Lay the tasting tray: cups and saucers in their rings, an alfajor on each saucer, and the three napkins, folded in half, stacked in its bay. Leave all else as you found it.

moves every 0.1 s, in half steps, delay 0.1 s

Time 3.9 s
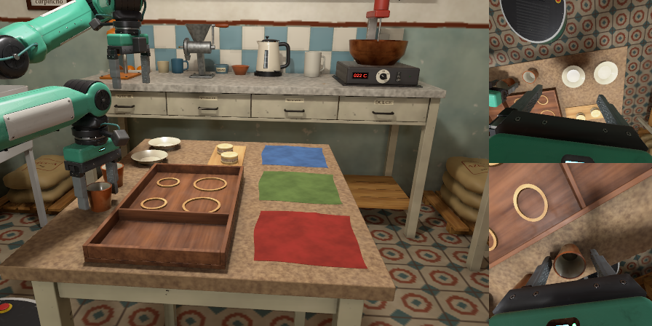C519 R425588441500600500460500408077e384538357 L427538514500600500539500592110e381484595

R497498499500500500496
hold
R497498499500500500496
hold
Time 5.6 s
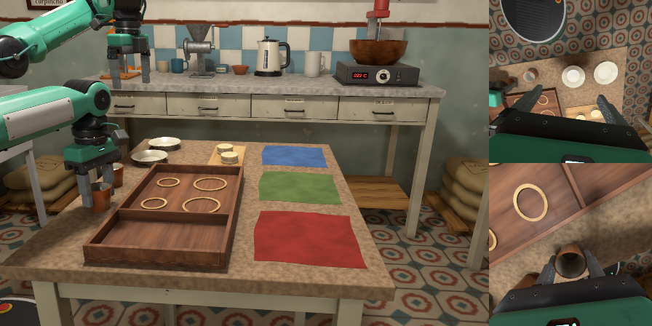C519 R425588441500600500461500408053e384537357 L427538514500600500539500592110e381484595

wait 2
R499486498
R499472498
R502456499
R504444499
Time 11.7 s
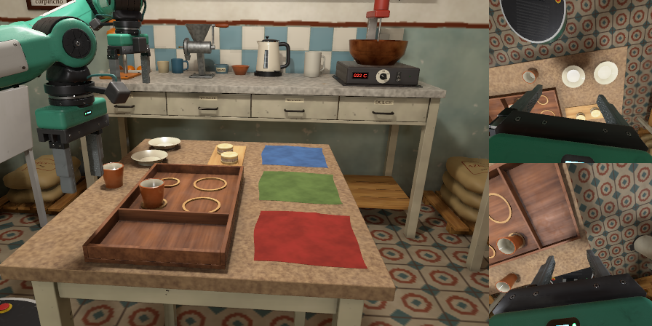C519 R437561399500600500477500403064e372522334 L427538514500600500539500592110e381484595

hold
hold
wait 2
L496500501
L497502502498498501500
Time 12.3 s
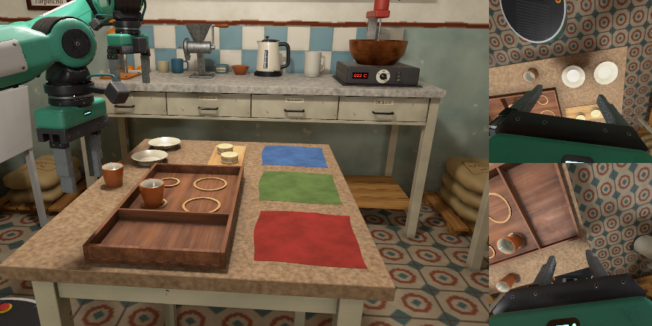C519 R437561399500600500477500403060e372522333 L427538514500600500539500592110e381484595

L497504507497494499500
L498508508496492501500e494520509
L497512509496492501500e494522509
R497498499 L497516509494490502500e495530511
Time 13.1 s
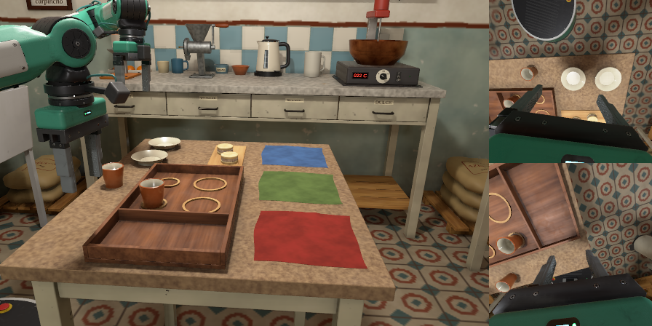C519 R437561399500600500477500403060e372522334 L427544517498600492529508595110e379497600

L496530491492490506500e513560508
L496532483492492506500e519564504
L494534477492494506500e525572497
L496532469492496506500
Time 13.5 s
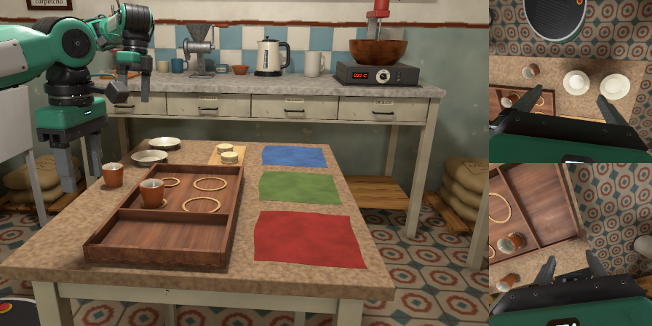C519 R437561399500600500477500403060e372522334 L427551515494599485521516596110e381508601

L494532460493498505500e540570484
L494530453493502505500e550568478
Re503500501 L494526449496504505500e551556472
L495520443498504504500e558546465
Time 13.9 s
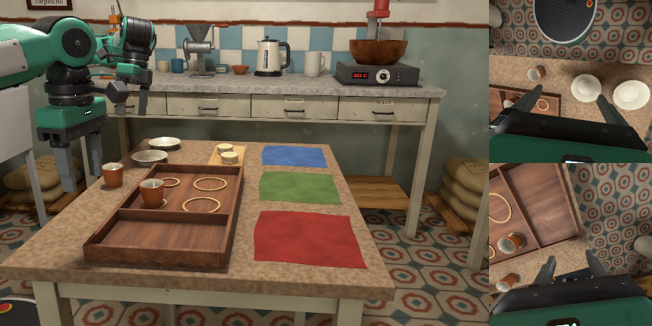C519 R437561399500600500477500403060e372522334 L427558507490597480519522596110e389522598

L492518440500506500500e559536462
L492516440502508499500e560528456
L491510441504508499500e562518452
L490508444506508498500e561508451
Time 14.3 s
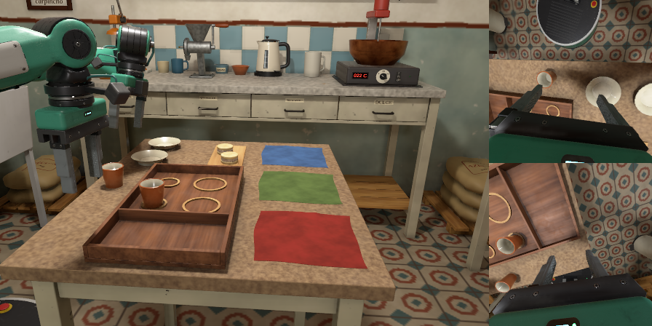C519 R437561399500600500477500403060e372522334 L426563495488597480523522595110e401530590

L491506445507510495500e558502450
L492502450505510494500e552494452
L491500455507508493500e548486453
L491500462510508493500e544482455
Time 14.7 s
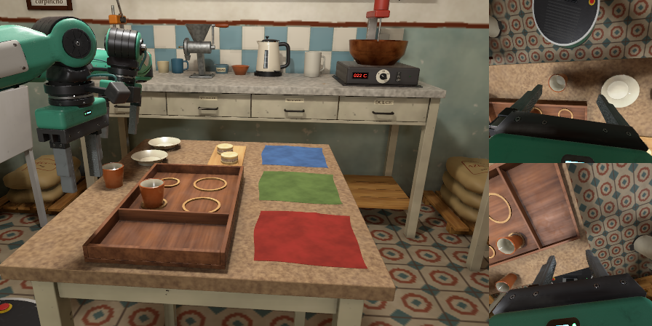C519 R437561399500600500477500403060e372522334 L424564483489598486530517594110e413531580

L492498467510508493500e540476456
L495498472509506492500e533476460
L496496476509506492500e529478465
L495496482507504493500e523480467
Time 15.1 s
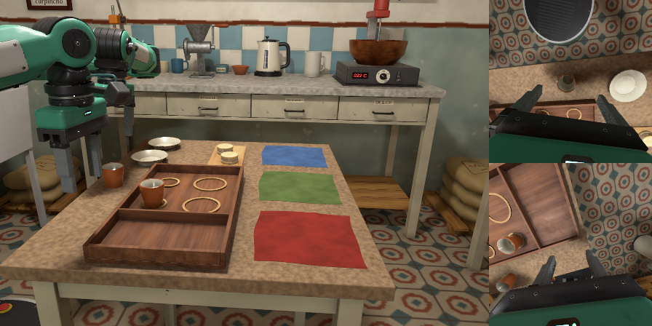C519 R437561399500600500477500403060e372522334 L423565476494600494536508593110e422526570

Re502506503 L497496485507504493500e520482476
L498496489505502494500e515484480
L498498494e508492487
L497496495502502499500e506494491
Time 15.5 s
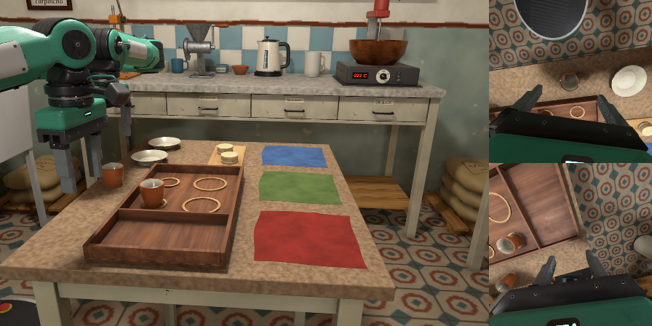C519 R437561399500600500477500403060e372523334 L423565473499600499539501592110e426522565

L496498498
hold
hold
hold
hold
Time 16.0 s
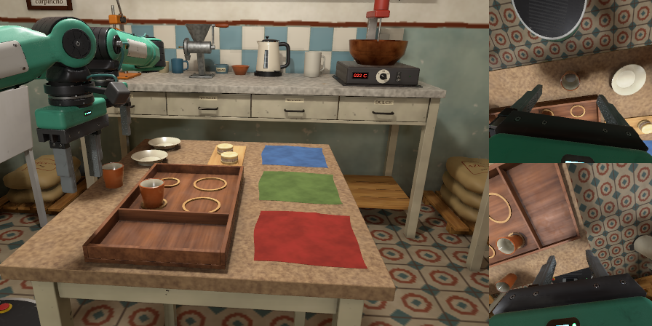C519 R437561399500600500477500403060e372523334 L423564472500600500540500592110e426521564

hold
L496496498
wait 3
L497514499500500500495
L497532499500500500484
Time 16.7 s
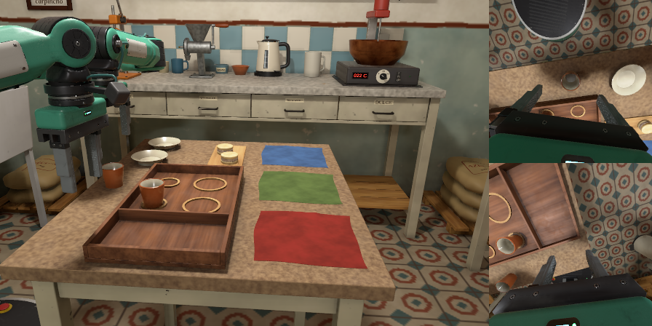C519 R437561399500600500477500403060e372523334 L423564472500600500540500592110e427521564

L497550499
L497560499501500497490
L494566499
L494562499500500500494
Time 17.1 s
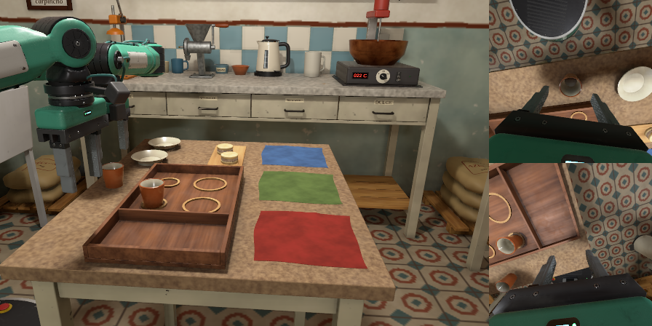C519 R437561399500600500477500403060e372523334 L423574472500600500540500592084e426525564

L497552499
L499538498
L499528498
L499518498
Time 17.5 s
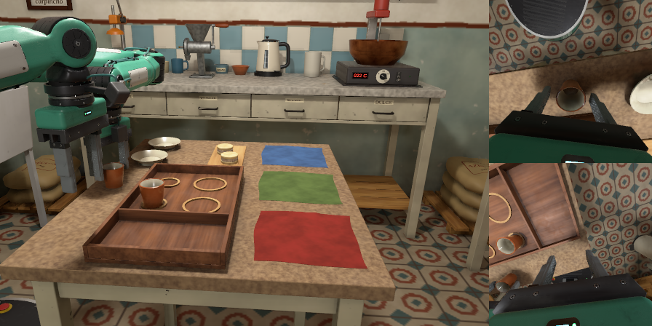C519 R437561399500600500477500403060e372523334 L423586472500600500540500592078e426530565

L499508498
L497500499500500500503
hold
L497498499500500500495
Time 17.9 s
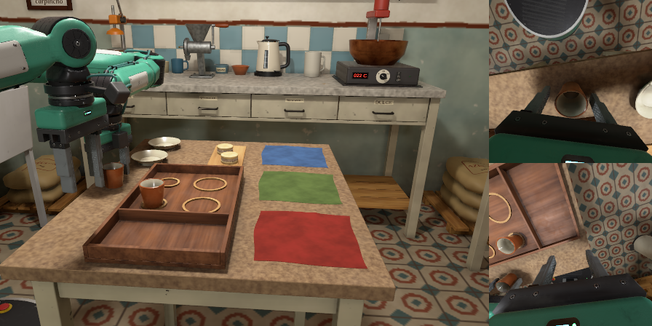C519 R437561399500600500477500403060e372523334 L423589472500600500540500592081e425532565

Le502494499
hold
hold
hold
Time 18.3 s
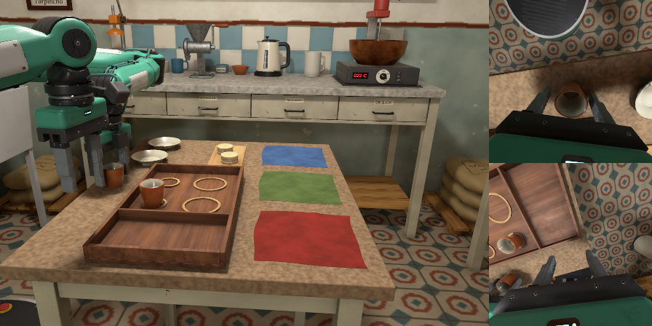C519 R437561399500600500477500403060e372522334 L423589472500600500540500592076e425531565

L499496498500500500496
hold
L497498499499500498496
hold
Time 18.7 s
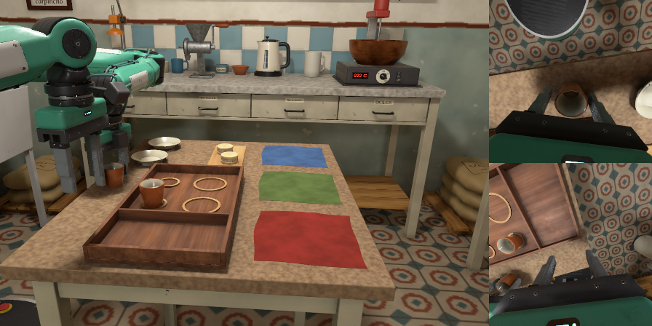C519 R437561399500600500477500403060e372522334 L423589472499600500540500592072e425531565

L497498499500500500496
hold
L499498498502500499496
hold
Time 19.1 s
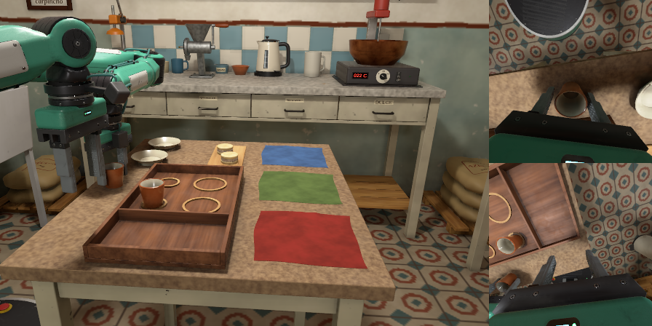C519 R437561399500600500477500403060e372522334 L423589472500600500540500592064e425531565

L497498499500500500496
hold
L497498499500500500496
hold
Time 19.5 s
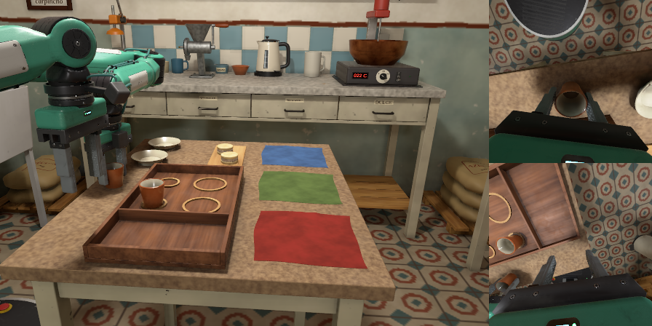C519 R437561399500600500477500403060e372522334 L423589472500600500540500592056e425531565

L497498499500500500496
hold
L497498499500500500496
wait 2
L499484498
L499466498
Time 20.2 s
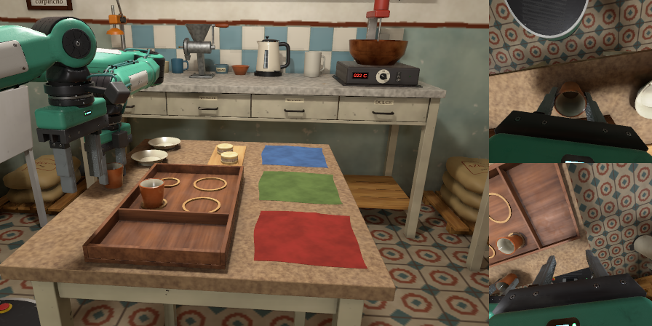C519 R437561399500600500477500403060e372522334 L423589472500600500540500592052e425531565

L502446499
L508436497
L532446497
L559466498
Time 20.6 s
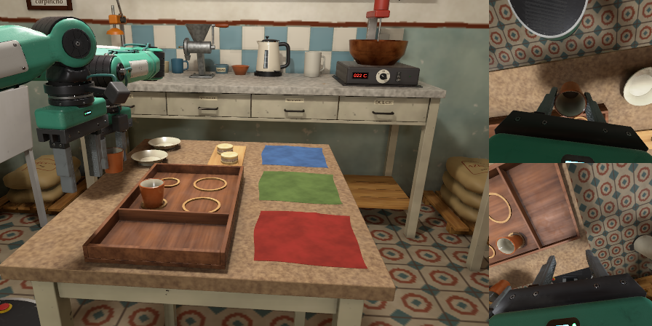C519 R437561399500600500477500403060e372522334 L425577471500600500540500592052e426527565

L578484497
L585494497e508496487
L588498498e510494483
L585500497
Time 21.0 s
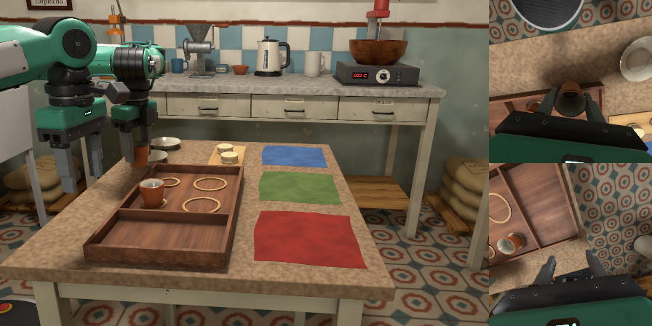C519 R437561399500600500477500403060e372522334 L442575471499600500540500592052e427525563

L571510497
L552522498
L527528501
L507530500
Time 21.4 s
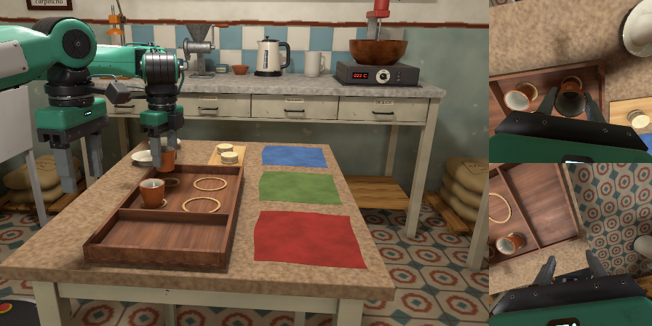C519 R437561399500600500477500403060e372522334 L456578471499600500540500592052e429526560

L497524499
L497516499
L497506499
hold
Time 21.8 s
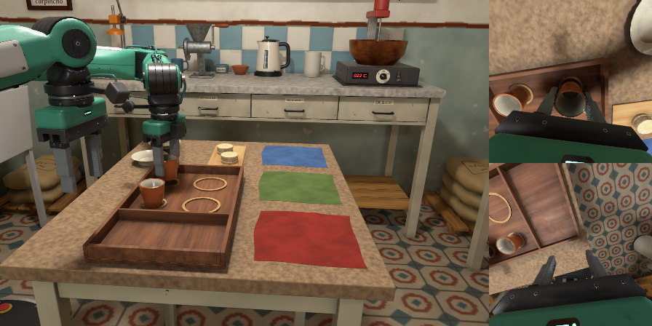C519 R437561399500600500477500403060e372522334 L457583471500600500540500592052e429528560

hold
L497502499
L497506499
L496508501
L496510501
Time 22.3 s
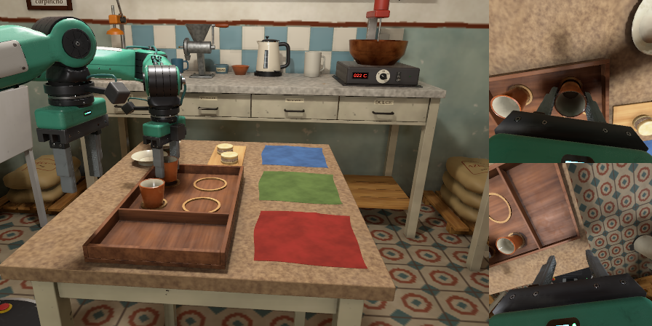C519 R437561399500600500477500403060e372522334 L457584471500600500540500592052e428529560

L497510499
L497506499
L497502499
L497502499
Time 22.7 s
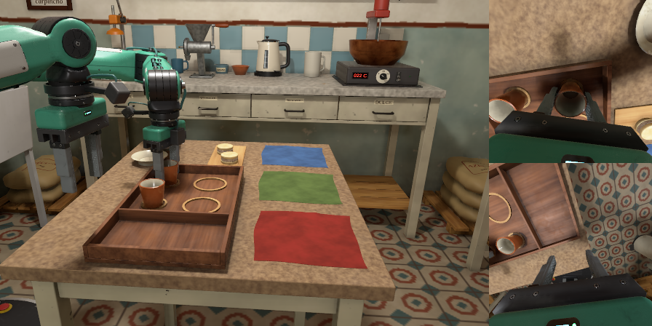C519 R437561399500600500477500403060e372522334 L456587471500600500540500592052e428530560

hold
hold
L497500499500500500526
hold
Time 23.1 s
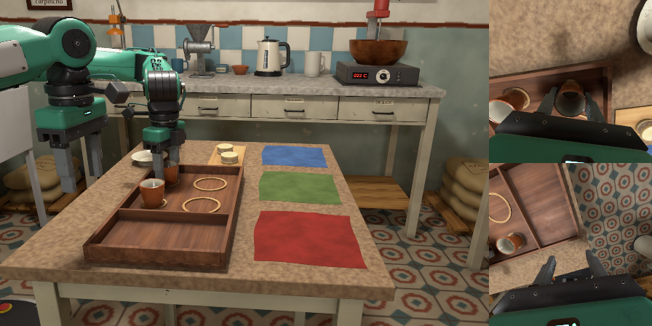C519 R437561399500600500477500403060e372522334 L456587471500600500540500592052e428530560

hold
hold
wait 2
L497482499
L497464499
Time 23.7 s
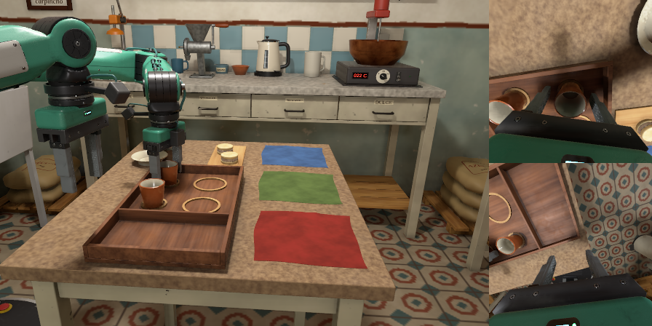C519 R437561399500600500477500403060e372522334 L456587471500600500540500592078e428530560

L496444501e503478498
L492434506500500500504e501470502
L484436526502506499500
L474444550502512499507
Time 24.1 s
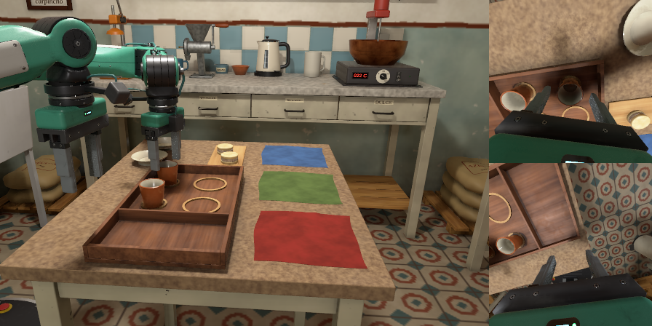C519 R437561399500600500477500403060e372522334 L456577472500600500540500592083e428525561

L463464567500516500500
L456484577500518500506
L455496582501518502500
L456498584501518502507
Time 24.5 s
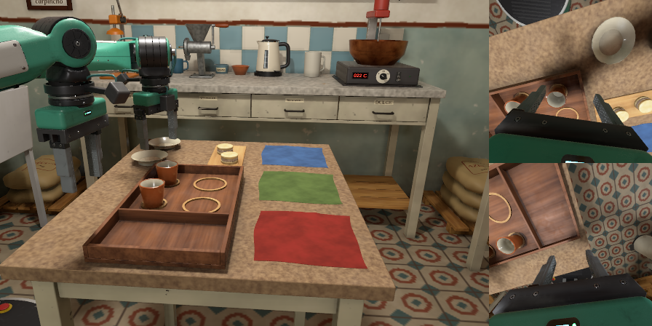C519 R437561399500600500477500403060e372522334 L449569485501600500550500587096e419522574

L457500586500518500500
L459502584500520500507
L459510582501520502500
L461520573501518502500
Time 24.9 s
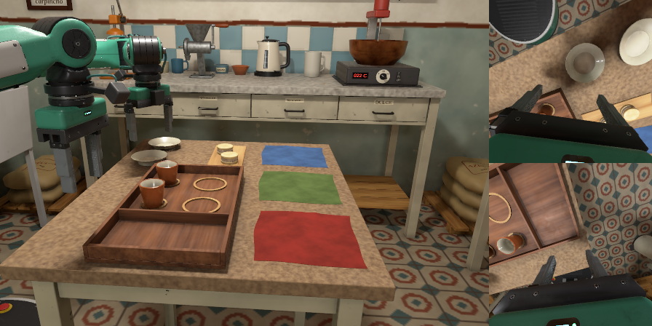C519 R437561399500600500477500403060e372522334 L440569504500600500562500579110e403521590

L472538548500512500500
L485548525
L495546506
L498536501
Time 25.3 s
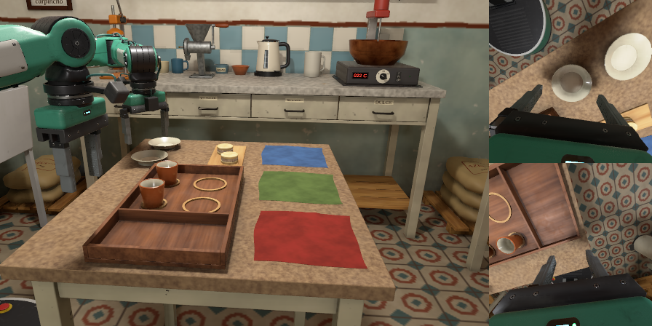C519 R437561399500600500477500403060e372522334 L434577515500600499569500573110e390520598

L497524499
L497516499
L497508499
hold
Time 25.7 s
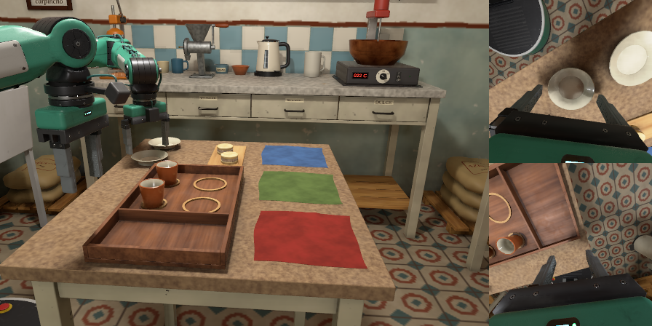C519 R437561399500600500477500403060e372522334 L434584516500600500569500573110e390521598

hold
hold
L500502500
L502510499
L501516497
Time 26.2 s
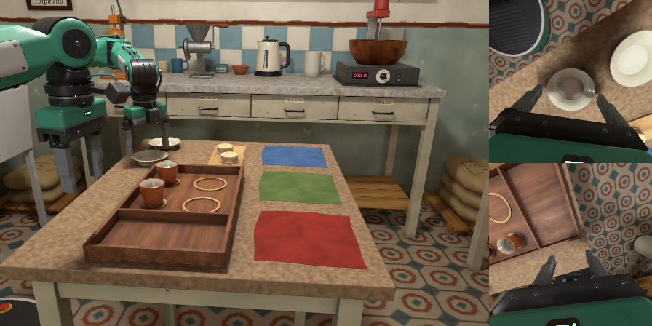C519 R437561399500600500477500403060e372522334 L434584516500600500569500573110e390521598

L499518498
L497518499
L497516499
L499514498
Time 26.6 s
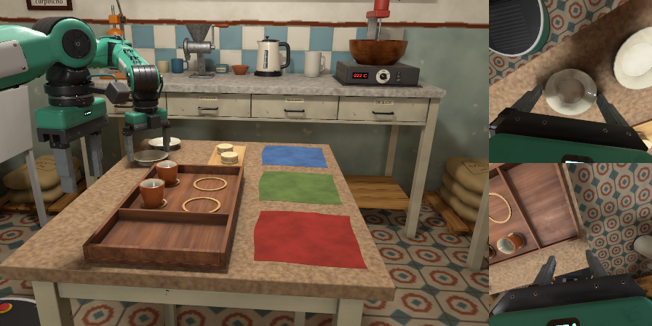C519 R437561399500600500477500403060e372522334 L435589516500600500568500573110e391522597

L499510498
L499506498
L499502498
L497500499
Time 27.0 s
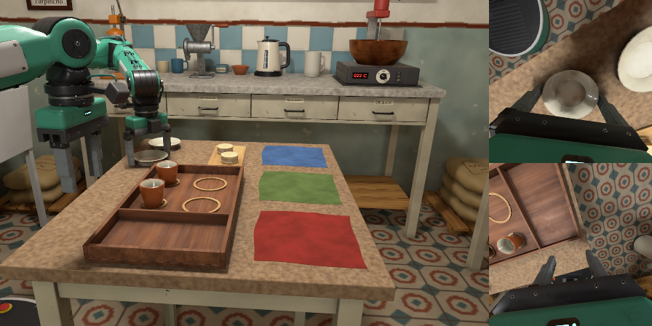C519 R437561399500600500477500403060e372522334 L435592516500600500568500573110e391522597

hold
hold
hold
L499498498500500500495
hold
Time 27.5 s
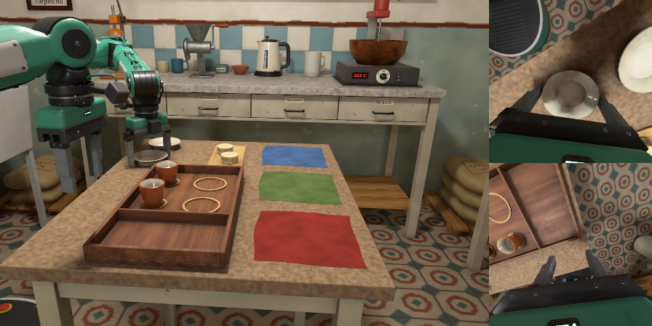C519 R437561399500600500477500403060e372522334 L435592516500600500569500573109e391522597

L497498499500500500495
hold
hold
hold
L499498498502500499495
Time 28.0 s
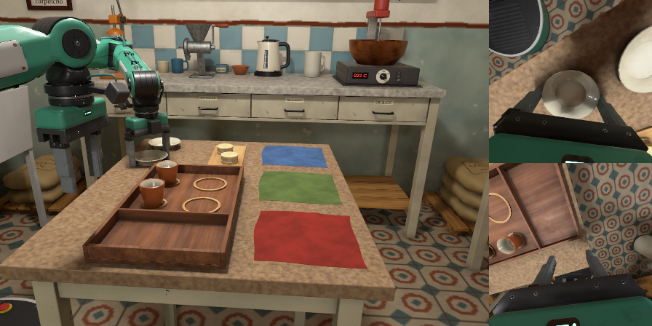C519 R437561399500600500477500403060e372522334 L435592516500600500568500573103e391522597

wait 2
L497498499500500500500
hold
L497490499
L498476501
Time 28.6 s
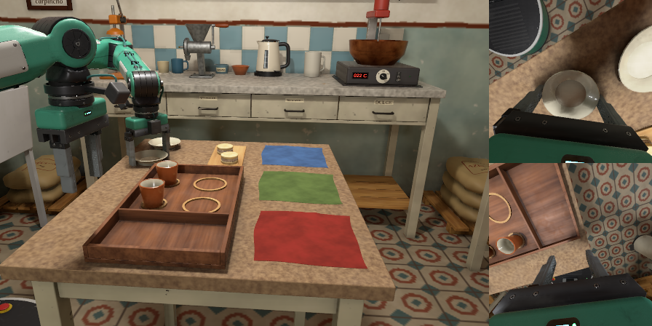C519 R437561399500600500477500403060e372522334 L435592516500600500569500573103e392522597

L500458500
L499442498
L498430497
L502420492
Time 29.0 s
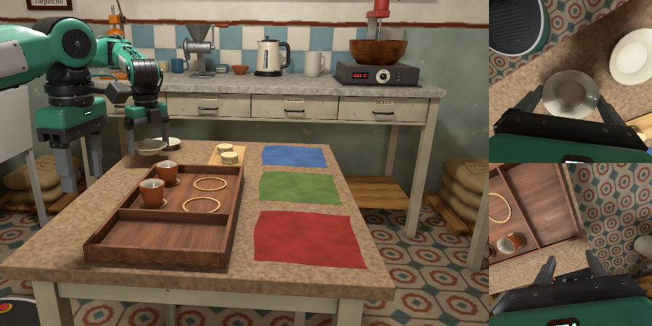C519 R437561399500600500477500403060e372522334 L435582516500600500569500573103e391521597

L512428475
L526450453
Re503502501 L536472436e575504451
L539490430e578502444
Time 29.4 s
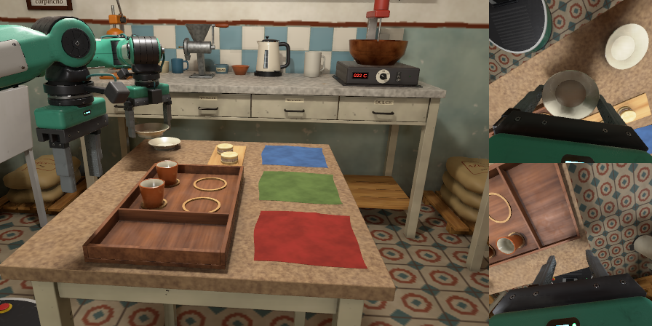C519 R437561399500600500477500403060e372522334 L439569509500600500569500573103e397521594

L541496428e573502440
L541500428
L541500428
L539498427
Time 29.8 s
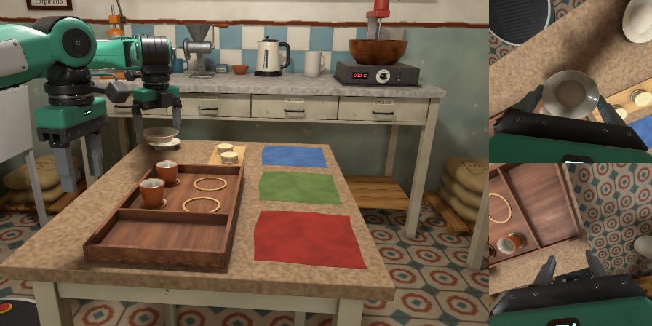C519 R437561399500600500477500403060e372522334 L448569493499600500569500573103e413522581

L539496427
L539498430
L537498431
L539496430e545498428
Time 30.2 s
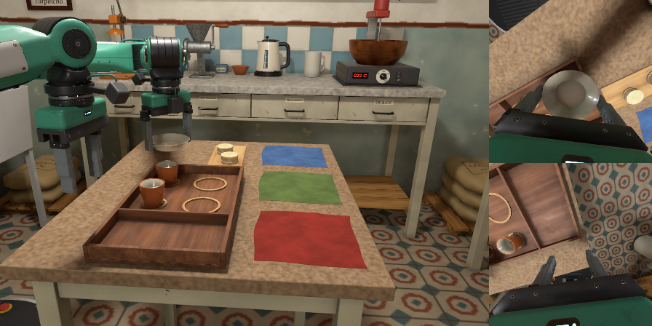C519 R437561399500600500477500403060e372522334 L458569478499600500569500573103e425523566

L541496426e543494424
L539496427
L538496428
L541496428
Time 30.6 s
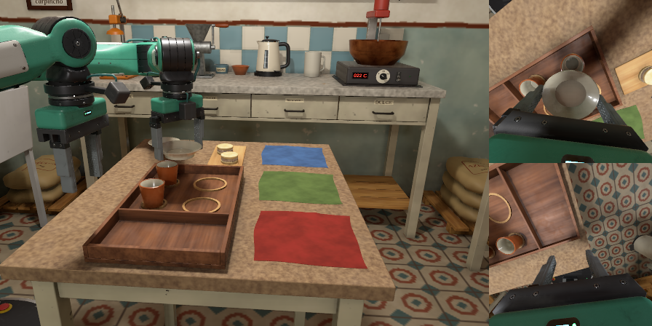C519 R437561399500600500477500403060e372522334 L467569462499600500569500573103e434523551

L544496426
L545498428
L540510434
L534530443
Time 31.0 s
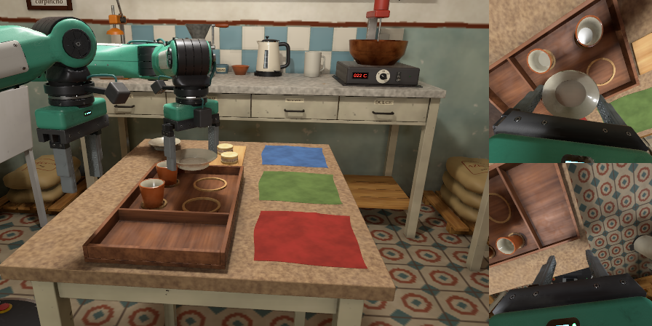C519 R437561399500600500477500403060e372522334 L477569446499600500568500573103e440523533

L522546461e508518451
L508556480e501520477
L498552497
L496542501
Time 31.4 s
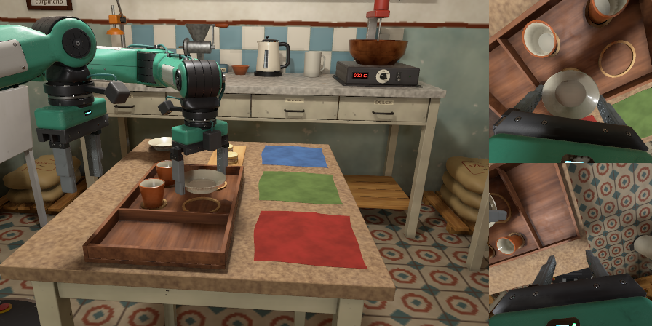C519 R437561399500600500477500403060e372522334 L481580439500600500568500573103e441526523

L497528499
L497518499
L497512502
hold
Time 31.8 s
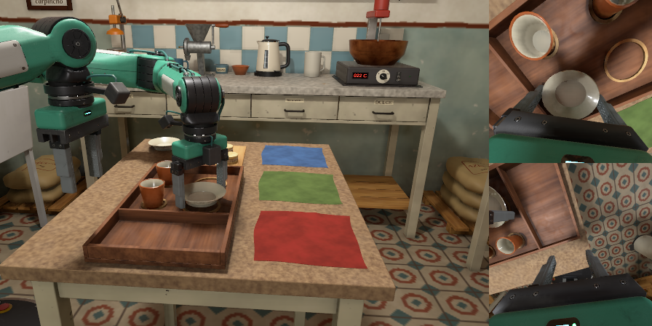C519 R437561399500600500477500403060e372522334 L480586439500600500569500573103e441530523

hold
hold
L497500499
L497504499
L497508499
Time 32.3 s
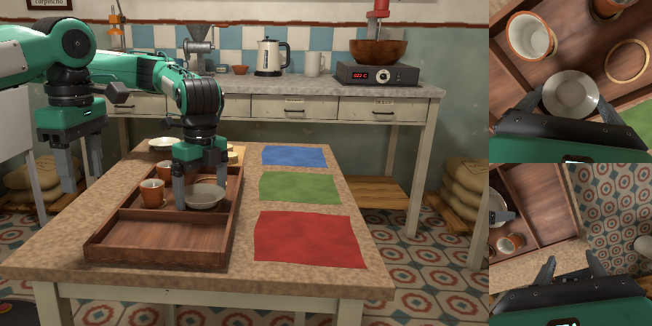C519 R437561399500600500477500403060e372522334 L480587439500600500569500573103e441530524

L497508499
L497508499
L497506499
L496502501
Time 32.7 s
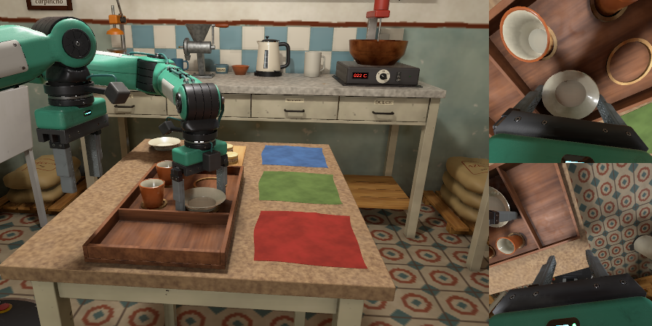C519 R437561399500600500477500403060e372522334 L480589439500600500569500573103e441531524

L496500501
hold
hold
L497498499500500500514
hold
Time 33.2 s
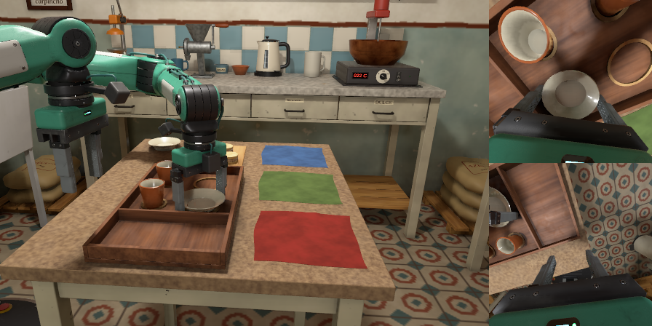C519 R437561399500600500477500403060e372522334 L480590439500600500569500573103e441532524

hold
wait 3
L498488501
L498476501
L498460501
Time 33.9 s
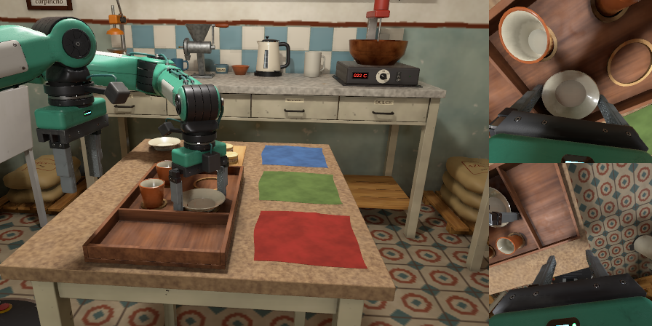C519 R437561399500600500477500403060e372522334 L480589439500600500569500573110e441532524

L497448502
L495434506e502468503
L492428517
L482442544
